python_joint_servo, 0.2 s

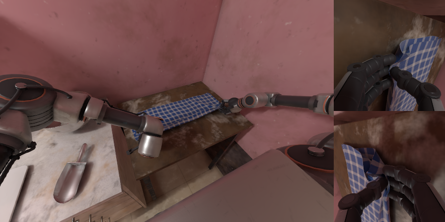R joints 53 94 -87 90 -79 19 -15, 503 -623 28, 62 0 -79, -79 -7 -61, 0, tips 0 -11 144, 23 -2 144, 0 7 147, -23 2 145. L joints 98 -9 -121 101 -125 74 127, 481 -63 27, 61 0 -79, 79 7 61, 0, tips 0 10 143, 23 1 144, 0 -7 148, -23 1 145. Torso joints 711. Base. Head -24 46. Camera 124 -33 603, 64 -28 -72, -41 -91 0
right.servo_j([0.927, 1.634, -1.516, 1.571, -1.379, 0.325, -0.270])
right.gripper.move(0.000)
right.move_thumb(0.000, -0.011, 0.144)
right.move_index(0.023, -0.002, 0.144)
right.move_middle(0.000, 0.007, 0.147)
right.move_ring(-0.023, 0.002, 0.145)
left.servo_j([1.705, -0.159, -2.110, 1.758, -2.188, 1.296, 2.217])
left.gripper.move(0.000)
left.move_thumb(0.000, 0.010, 0.143)
left.move_index(0.023, 0.001, 0.144)
left.move_middle(0.000, -0.007, 0.148)
left.move_ring(-0.023, 0.001, 0.145)
torso.move(0.711)
base.move(0.000, 0.000, 0.000)
head.move(-0.420, 0.800)

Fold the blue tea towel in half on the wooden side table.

right.servo_j([0.927, 1.634, -1.517, 1.571, -1.378, 0.324, -0.271])
right.gripper.move(0.024)
right.move_thumb(0.000, -0.022, 0.145)
right.move_index(0.023, 0.020, 0.147)
right.move_middle(0.000, 0.021, 0.147)
right.move_ring(-0.023, 0.022, 0.147)
left.servo_j([1.705, -0.158, -2.109, 1.759, -2.188, 1.296, 2.218])
left.gripper.move(0.024)
left.move_thumb(0.000, 0.022, 0.145)
left.move_index(0.023, -0.018, 0.147)
left.move_middle(0.000, -0.021, 0.147)
left.move_ring(-0.023, -0.019, 0.147)
head.move(-0.417, 0.799)
